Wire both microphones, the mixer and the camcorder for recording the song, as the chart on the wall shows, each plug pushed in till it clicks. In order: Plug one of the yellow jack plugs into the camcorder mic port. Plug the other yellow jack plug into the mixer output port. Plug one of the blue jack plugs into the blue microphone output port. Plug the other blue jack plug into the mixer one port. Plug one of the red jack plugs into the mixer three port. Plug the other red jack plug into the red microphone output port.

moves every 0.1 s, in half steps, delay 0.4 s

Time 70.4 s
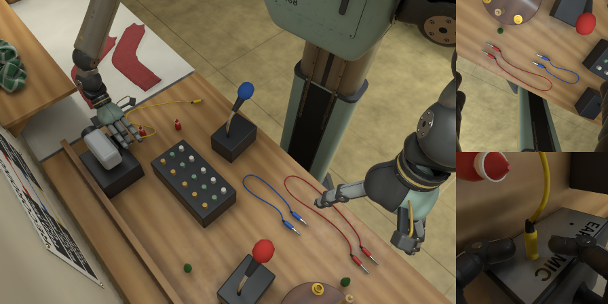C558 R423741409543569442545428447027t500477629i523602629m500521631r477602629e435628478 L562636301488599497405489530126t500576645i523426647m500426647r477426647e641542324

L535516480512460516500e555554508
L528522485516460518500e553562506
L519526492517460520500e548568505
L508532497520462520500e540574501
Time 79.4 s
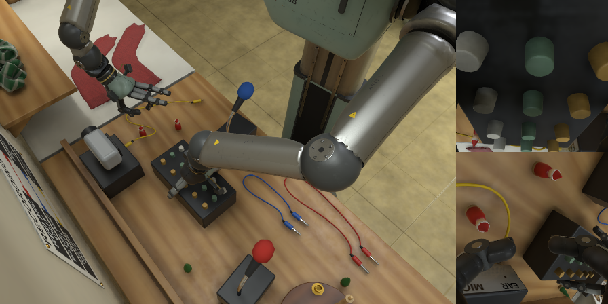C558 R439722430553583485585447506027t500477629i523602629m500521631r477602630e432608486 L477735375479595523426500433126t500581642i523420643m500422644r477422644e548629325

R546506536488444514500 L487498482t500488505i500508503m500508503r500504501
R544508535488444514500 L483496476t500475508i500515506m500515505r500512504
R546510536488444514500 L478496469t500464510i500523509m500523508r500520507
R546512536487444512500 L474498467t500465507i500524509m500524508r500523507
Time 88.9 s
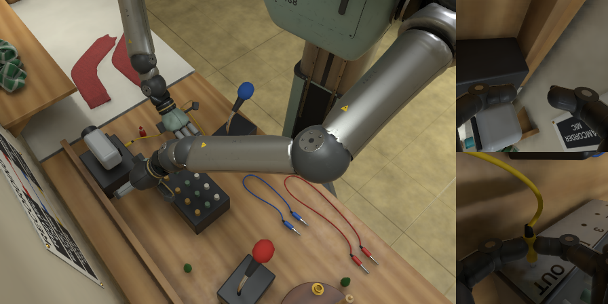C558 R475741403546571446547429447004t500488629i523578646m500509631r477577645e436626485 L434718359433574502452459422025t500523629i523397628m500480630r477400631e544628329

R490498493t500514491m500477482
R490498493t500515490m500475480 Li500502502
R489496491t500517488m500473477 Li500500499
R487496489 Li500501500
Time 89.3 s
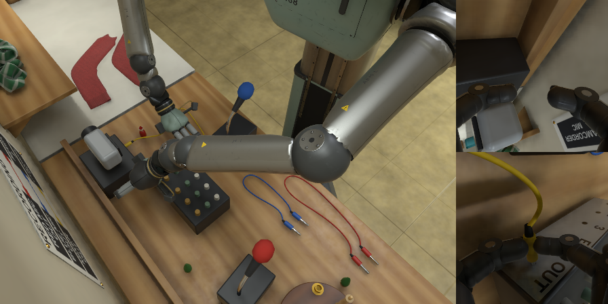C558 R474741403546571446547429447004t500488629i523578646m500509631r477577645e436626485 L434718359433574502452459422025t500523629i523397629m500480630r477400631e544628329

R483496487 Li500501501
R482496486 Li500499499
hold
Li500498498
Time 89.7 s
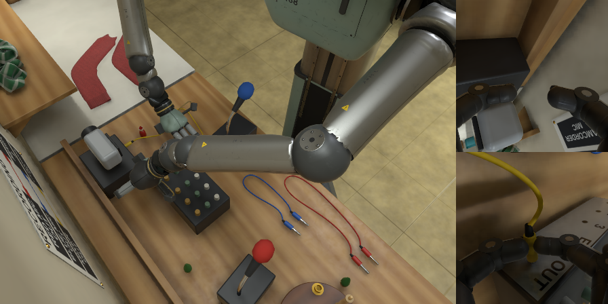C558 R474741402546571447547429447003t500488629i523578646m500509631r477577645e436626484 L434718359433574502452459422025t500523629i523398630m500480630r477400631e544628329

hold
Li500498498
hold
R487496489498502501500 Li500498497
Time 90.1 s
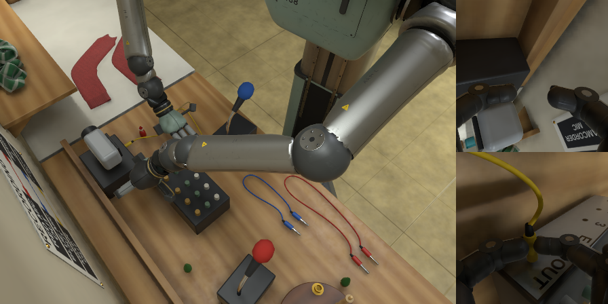C558 R473741402546571447547429447003t500488629i523578646m500509631r477577645e436626484 L434718359433574502452459422025t500523629i523398630m500480630r477400631e544628329

R486498488500504500500
R487498489 Li500497497
Li500498497
Li500498497
Li500497496
Li500497496
R496496498 L503502500i500497496
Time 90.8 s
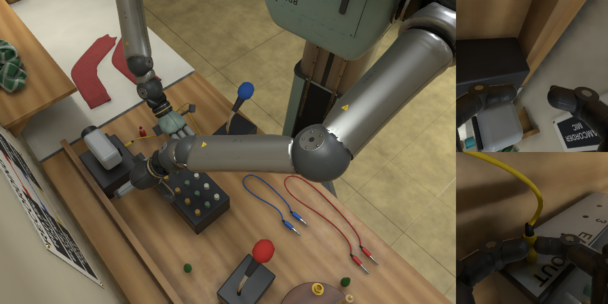C558 R472741401546571446546429446003t500488629i523578646m500509631r477577645e436626483 L434718359433574502452459422025t500523629i523399630m500480630r477400631e544628329

R500496500 L504498502i500496495
R502498503 L504490502i500496494
R505498504t500513491m500478483 L503480500i500495493
R502498503t500505497m500491495 L504472502i500494493
Rt500499500m500499500 L506472501i500496497
R500498500m500501500 L503476500i500498498
Rt500499500 L502480499i500500499
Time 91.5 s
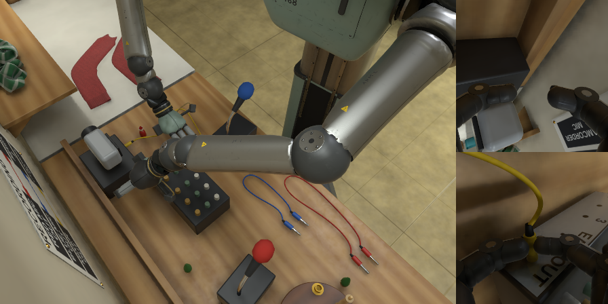C558 R472741401545571446546429446003t500488629i523578646m500509631r477577645e436626484 L434717359433574502452458423025t500523629i523398630m500480630r477400631e544627328

Rt500499500m500501500 Li500502501
Rt500496500m500503500
Rt500492500i500508496m500508499r500508496 L503498500
Rt500490500i500514492m500511498r500514492 Li500501501
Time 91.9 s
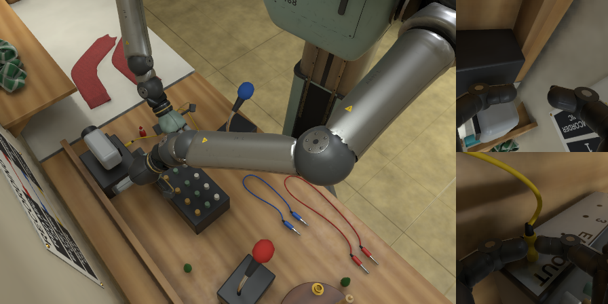C558 R472741401545571446546429446006t500487629i523578646m500510632r477577645e436626484 L434712359432573501453458423025t500523629i523396627m500480630r477400631e545624326

Ri500517489m500509499r500514492
Rt500496500i500516489m500505500r500516490 Li500501501
Ri500512491r500512492 Li500500501
R504498499i500508494r500510493
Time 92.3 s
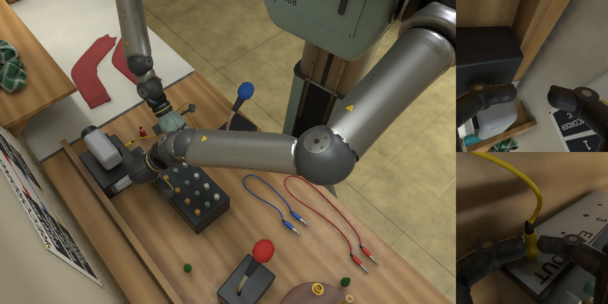C558 R472741401545571446546429446014t500483629i523581644m500515631r477581644e436626484 L434711359432574501453458423025t500523629i523398629m500480630r477399631e545624326

Ri500505496 Li500499500
Rr500503497
hold
hold
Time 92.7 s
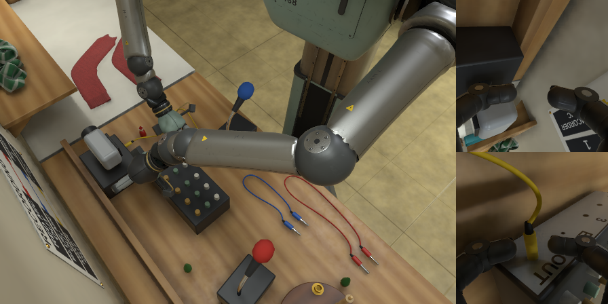C558 R472741401545571446546429446027t500477629i523599632m500521631r477598633e436626484 L434711359432574501453458423025t500523629i523398629m500480630r477399631e545624326

R502480513 L512484489499496498500
R502460523 L523474477498490494500
R508446521 L540482459498482487500
R517440513501498502500 L557496442497476482500
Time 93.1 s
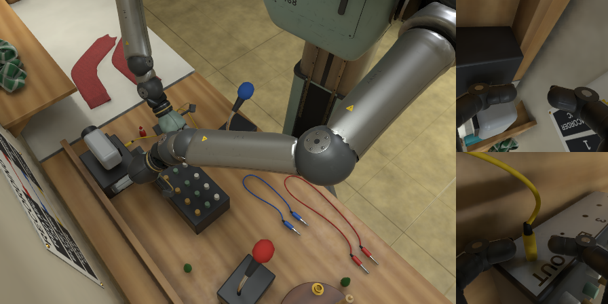C558 R472741401545571446546429446027t500477629i523603629m500521631r477602630e436626484 L434711359432574501453458423025t500523629i523398630m500480630r477399631e545624326

R530448491501492504500 L561506434496474481500e513488483
R542456463502486506500 L560508430496472481500e507488490
R553470440504480509500 L560506430495470479500
R561484424507476513500e477524416 L560504433497472478500
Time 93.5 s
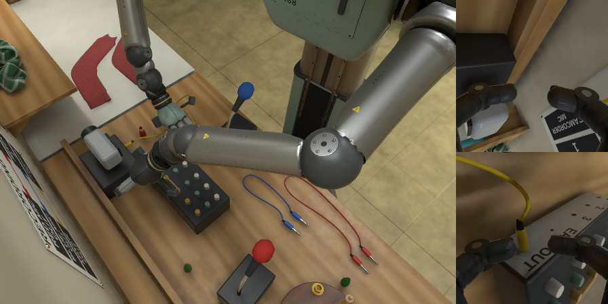C558 R473732405545571446546430446027t500477629i523603629m500521631r477602629e436618492 L440708352438578493458460419025t500523629i523398630m500479630r477399631e548621321

R568490420505472514500e477530396 L556504438496474481500
R574492421503468518500e485530386 L551504444496476483500
R582498429500464520500e495532376 L539502462498484487500
R586504434498460521500 L525500480499490491500
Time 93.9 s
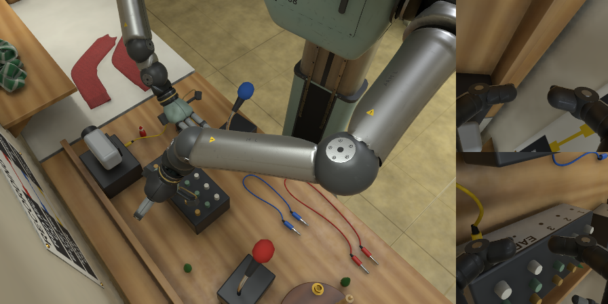C558 R483724396547575453556434451027t500477629i523603629m500521631r477602629e433620482 L454710337453586479470462412025t500523629i523398630m500479630r477399631e551619318

R592510439496456525500 L513498491
R593512444493454527500
R594514450491450529500
R598516455491448529500e557514359
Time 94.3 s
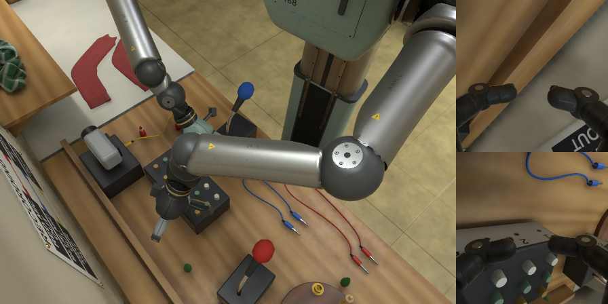C558 R499723379547582466576443467027t500477629i523603629m500521631r477602629e432627455 L464711326467590472479464409025t500523629i523398630m500480630r477399631e552619317

R597520460488448528500e569510362
R599524464487448529500e584510369
R599524466489448530500
R599522464489448530500
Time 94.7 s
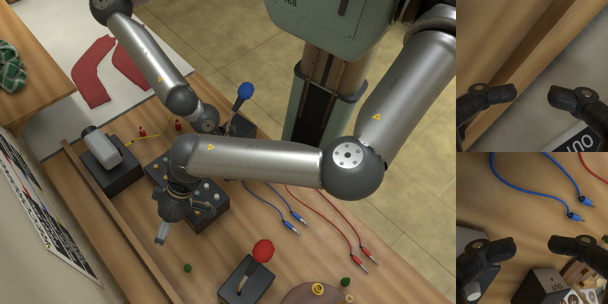C558 R519727367540589477591460502027t500477629i523603629m500521631r477602629e441632425 L464711325468590471480464409025t500523629i523398630m500480630r477399631e551618317

R595522464488450528500
R586522468490456524500
R561528479492468516500
R533530491494482509500
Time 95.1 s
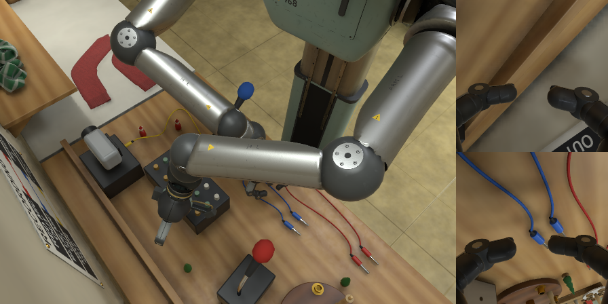C558 R540732359527595483589482542027t500477629i523603629m500521631r477602629e462634398 L464711325468590471480464409025t500523629i523398630m500480630r477399631e551618317

R513518501
R502504503498498501500
hold
hold
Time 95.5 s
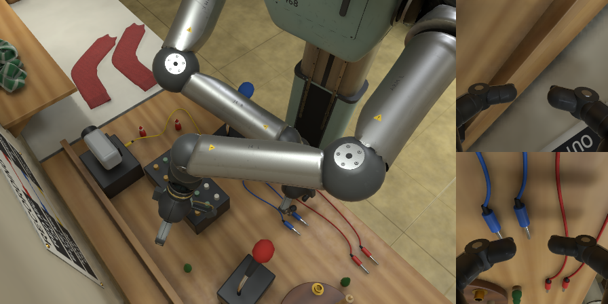C558 R556739352517597483575499567027t500477629i523603629m500521631r477602629e481636387 L465711325468590471480464409025t500523629i523398630m500479630r477399631e551619317

hold
hold
L500498503
R498498504
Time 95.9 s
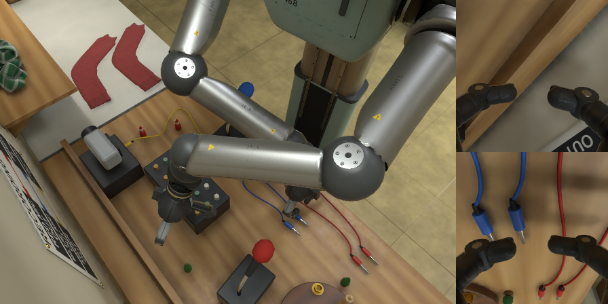C558 R556740352517597482573500568027t500477629i523603629m500521631r477602629e482637387 L464711325468590471480464409025t500523629i523398630m500479630r477399631e551619317

hold
L501498504
R500500500
hold
R497510500500504500500
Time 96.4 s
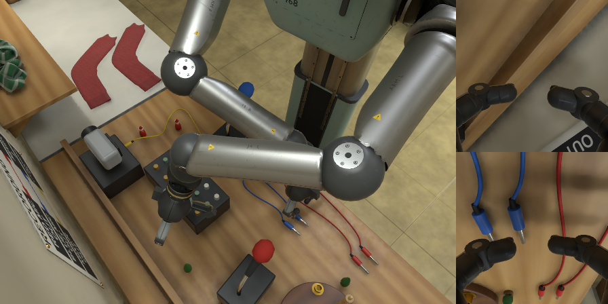C558 R556740353517597482573500568027t500477629i523603629m500521631r477602629e481637387 L464711325468590471480464409025t500523629i523398630m500479630r477399631e551619317

R492526496500508500500
R490536497500510500500
R494536499500510500500e509516506
R501530502
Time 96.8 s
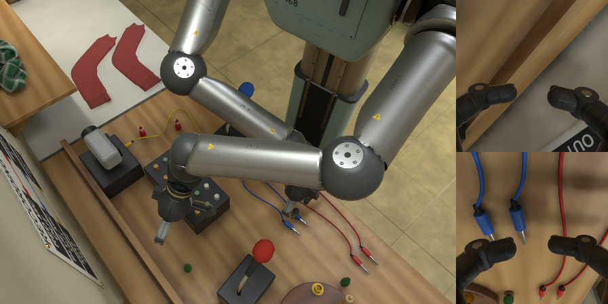C558 R556740352517597482574500568027t500477629i523603629m500521631r477602629e481637387 L464711325468590471480464409025t500523629i523398630m500480630r477399631e551619317

R510518507
R511512512
R511516512
R509514509t500502500m500498500
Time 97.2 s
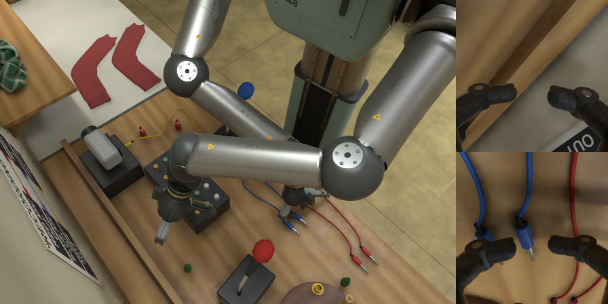C558 R554748351515597481578500562027t500477629i523603629m500521631r477602629e484641389 L464711325468590471480464409025t500523629i523398630m500480630r477399631e551619317

R505510507500500500500t500500501m500495500
hold
Rt500499500m500495500
Rm500495500
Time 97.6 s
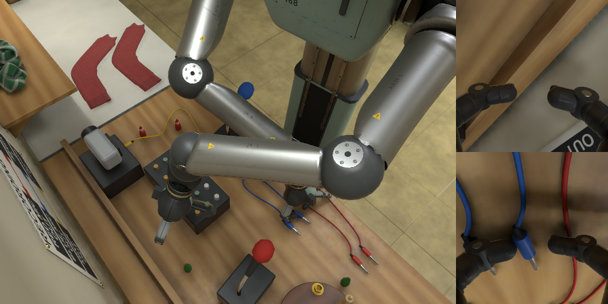C558 R556750352516597482578499562026t500478629i523605627m500521631r477602629e485642389 L464711325468590471480464409025t500523629i523398630m500480630r477399631e551619317

Rm500495500
Rm500495500
Rm500495500
Rm500495500 L501498502
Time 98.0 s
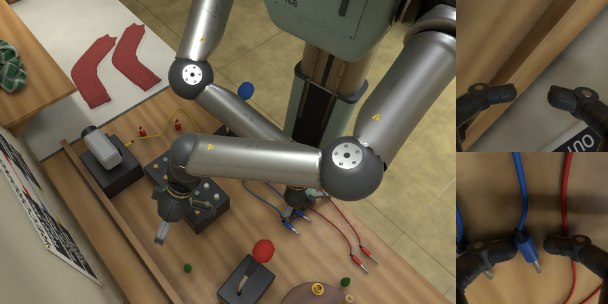C558 R557750353517597482578498562021t500478629i523605627m500516631r477602629e485643389 L464711325468590471480464409025t500523629i523398630m500479630r477399631e551619317

Rm500495500
Rm500495500
Rm500495500
Rt500509498i500496504m500490494r500498502
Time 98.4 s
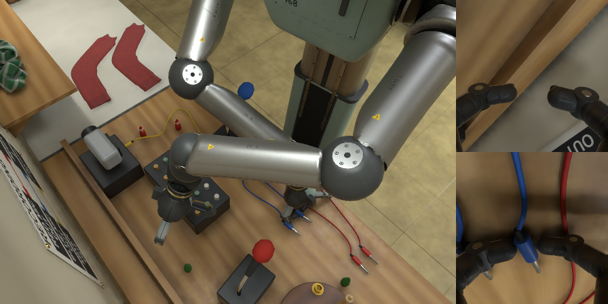C558 R557751353517597483578498562015t500478628i523605627m500511631r477602629e485643389 L464711325468590471480464409025t500523629i523398630m500480630r477399631e551619317

Rt500516493i500494506m500481485r500496504
Rt500522489m500474477r500494505
Ri500492507r500494505
Rr500494505
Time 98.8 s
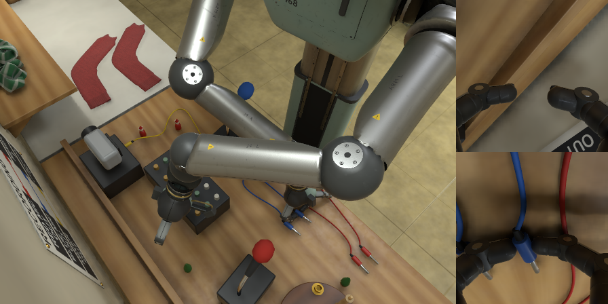C558 R557750353517597482578498562012t500477628i523605627m500506631r477602629e485643389 L464711325468590471480464409025t500523629i523398630m500480630r477399631e551619317

Rt500518490m500473477r500494505
R501502504t500518490i500494505r500493505
R501486504495502503500
R501464509495504503500
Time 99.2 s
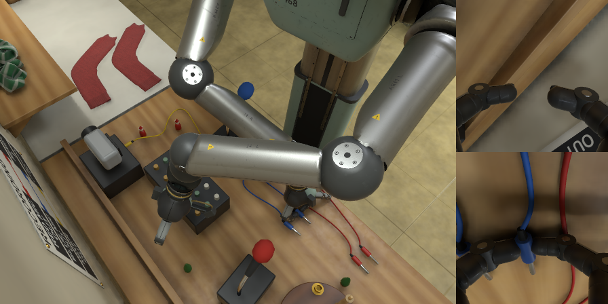C558 R557751353517597483578497562007t500482628i523605627m500506631r477597634e485643389 L464711325468590471480464409025t500523629i523398630m500480630r477399631e551619317

R506450525500512500500i500494505m500473478r500496503
R513446545502522496500t500514493i500494505m500477484r500494504
R518452570505532494500t500513494i500494505m500479486r500495503
R525456590507540490500t500515493i500493505m500477483r500500499e481522526
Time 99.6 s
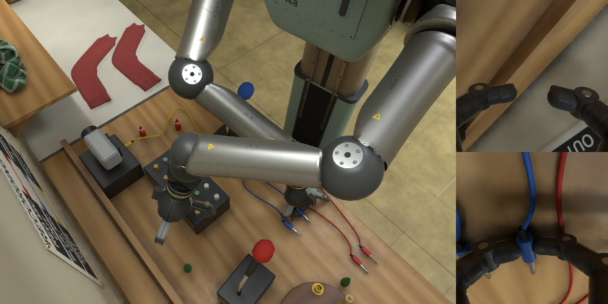C558 R557748353516597482579498561007t500483628i523600631m500506631r477589640e483642389 L464711325468590471480464409025t500523629i523398630m500480630r477399631e551619317

R526462602509546489500t500516491i500493504m500474479r500502499e483528532
R519466602509548489500t500518489i500493504m500472476r500499500
R514470606510548486500t500518489i500493504m500471475r500497502
R503476608508548487500i500493504r500499500
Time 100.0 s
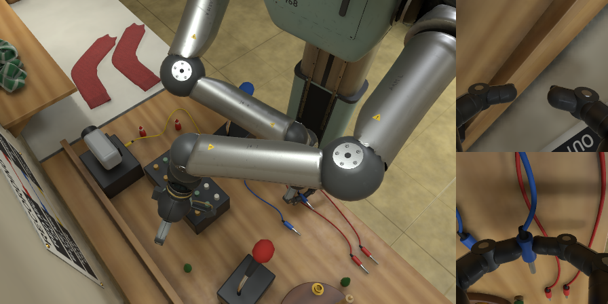C558 R560737365517597482589493545007t500483628i523594636m500507632r477584643e478644393 L464711325468590471480464409025t500523629i523398630m500479630r477399631e551619317

R489484609507548485500i500493504r500499500
R478490604504548485500i500493503r500499500e448528579
R477496585503538488500r500497501
R480502561501528492500r500496502e448506572
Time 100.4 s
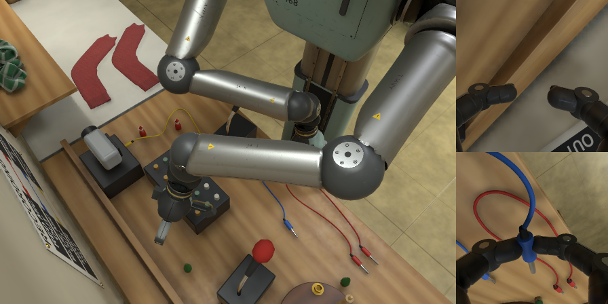C558 R564730388520596481598481510006t500483628i523586641m500507632r477584643e475653404 L464711325468590471480464409025t500523629i523398630m500480630r477399631e551618317

R480506548500522493500i500498501m500472477r500496502e446494566
R483504549500522493500t500515492m500475481r500495502e447474536
R485504540500520493500t500515491m500475480r500497501
R483506532500516493500t500512494i500498501m500479485r500497501e478454462
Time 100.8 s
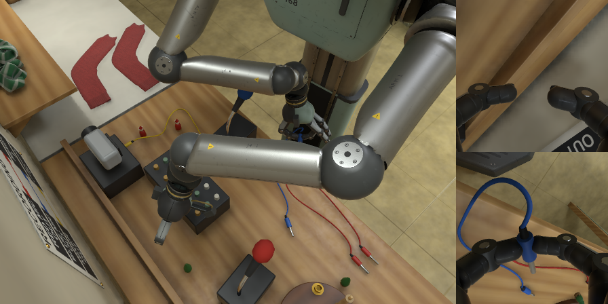C558 R559728408523595477593472478006t500483628i523578645m500507632r477582643e464657420 L464711325468590471480464409025t500523629i523398630m500479630r477399631e551618317

R484508526500514493500t500509495m500483488r500498501e478480501
R486506522498514494500t500509496i500499500m500484489r500499500e476512569
R484506526498514494500t500510494i500501500m500482487r500501500e477534629
R479508530498514497500t500513493m500479485e484530632
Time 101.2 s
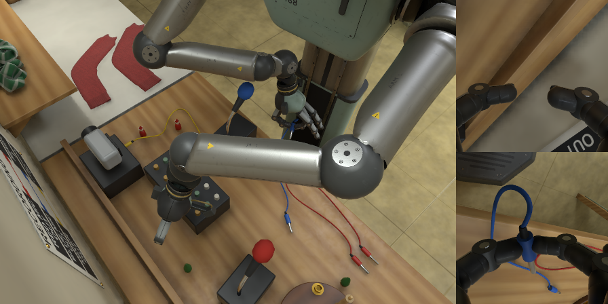C558 R555730418524594474587468464006t500483628i523577645m500507632r477577645e456651421 L464711325468590471480464409025t500523629i523398630m500479630r477399631e551619317

R478512531498516497500t500515491m500476481e493518603
R465524540496528491500t500516490m500474479e492504619
R446538556495538489500t500518489m500472476e487486654
R437538557494536492500t500518488m500471475e485466648
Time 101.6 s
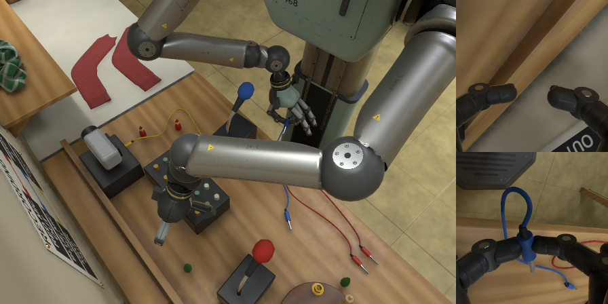C558 R551732424525593472582464455007t500483629i523577646m500507632r477577646e452656443 L464711325468590471480464409025t500523629i523398630m500480630r477399631e551619317

R441528542495526493500e485454614
R449518524497516495500t500516490i500499500m500475479r500499500e483454579
R458512510t500512493i500497501m500479485r500497501e486460552
R475506503499502498500t500509495m500484489e491474529
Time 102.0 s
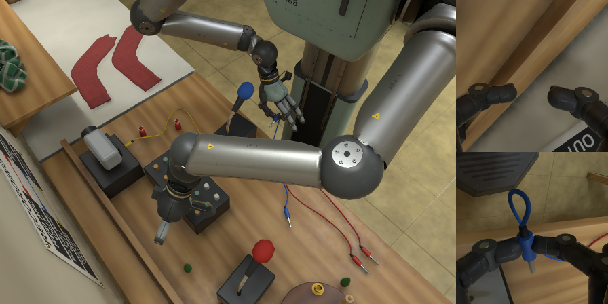C558 R542738434523591465568459439006t500483629i523577646m500506632r477577646e449653471 L464711325468590471480464409025t500523629i523398630m500480630r477399631e551618317

Ri500499500r500499500
Ri500501500r500501500
hold
hold
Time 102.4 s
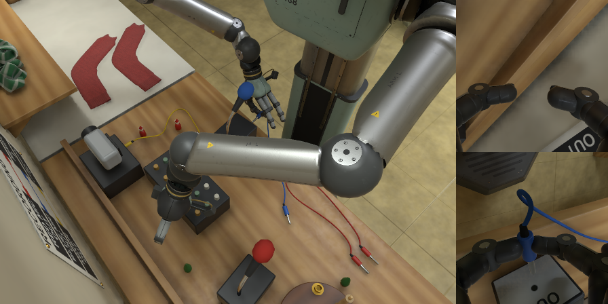C558 R531741438522589461560456434006t500483629i523576646m500506632r477576646e447645484 L464711325468590471480464409025t500523629i523398630m500480630r477399631e551619317

Ri500501499r500501499
R504500499
hold
hold
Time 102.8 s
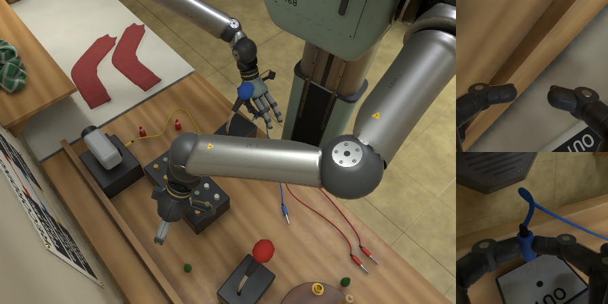C558 R531742439523589461560455434006t500483629i523576646m500506632r477577646e447645484 L464711325468590471480464409025t500523629i523398630m500480630r477399631e551619317

hold
R502498499
R499494496496500505500
R496490491494498509500e508500514
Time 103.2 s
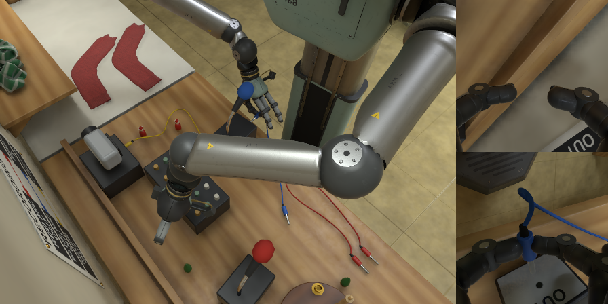C558 R531742438523589461560455434006t500483629i523577645m500506632r477577645e447646484 L464711325468590471480464409025t500523629i523398630m500480630r477399631e551619317

R495492489e506496518
R493496490e499492513
R493498490e497492510
R493498490e499492508
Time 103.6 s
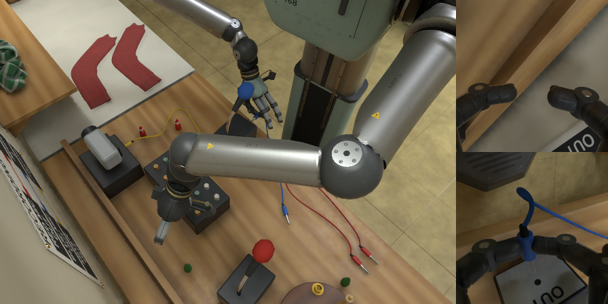C558 R530741437520589459562456435006t500483629i523577645m500506632r477577645e448646485 L464711325468590471480464409025t500523629i523398630m500480630r477399631e551618317

R494500492e499492508
R495500493e500492507
R495500493e500492510
R495498493e500494510
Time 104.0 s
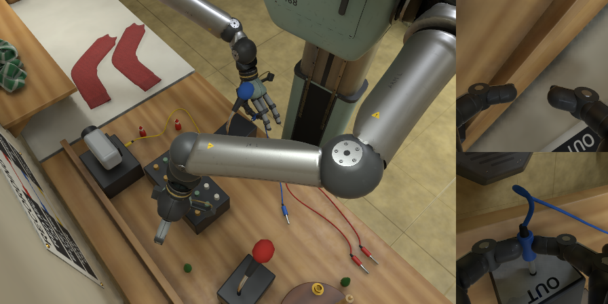C558 R528740435520589459562456435006t500483629i523577645m500506632r477577645e448644488 L464711325468590471480464409025t500523629i523398630m500480630r477399631e551619317

R495498493e500494507
R496498491e499494506
R493500490t500511494i500501500m500482487
R492498489t500513493m500479485
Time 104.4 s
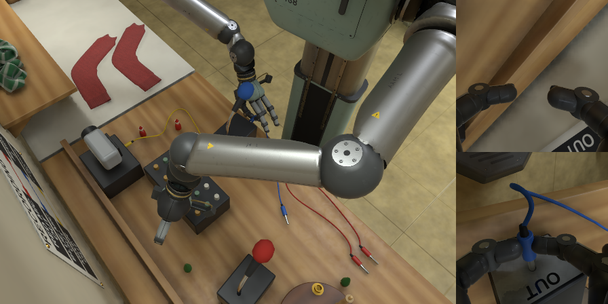C558 R526741433520589459562456435006t500483629i523577645m500506632r477577645e448643490 L464711325468590471480464409025t500523629i523398630m500480630r477399631e551619317

R493498487t500515491m500477482
R493498487498500501500t500516490m500475479
R491498487t500518489m500473477
R488498484t500519488m500472476
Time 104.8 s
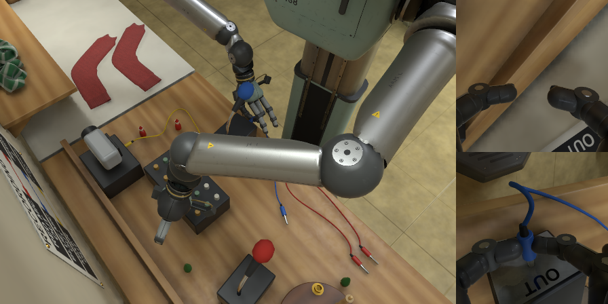C558 R525740432520589459562456435006t500483629i523578645m500506632r477577645e448642491 L464711325468590471480464409025t500523629i523398630m500479630r477399631e551619317

R486498480
R485498479
R485498479
R486498480
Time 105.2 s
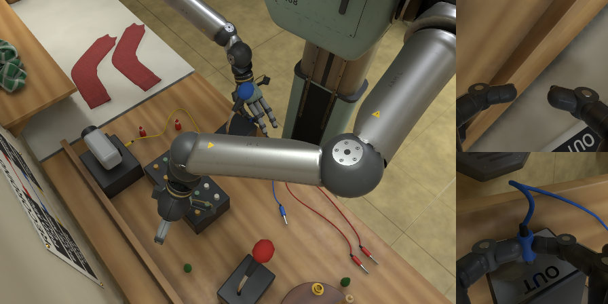C558 R525741431520589459563456436006t500483629i523578645m500506632r477577645e447642491 L464711326468590471480463409025t500523629i523398630m500480630r477399631e551619317

R490498485
hold
hold
hold
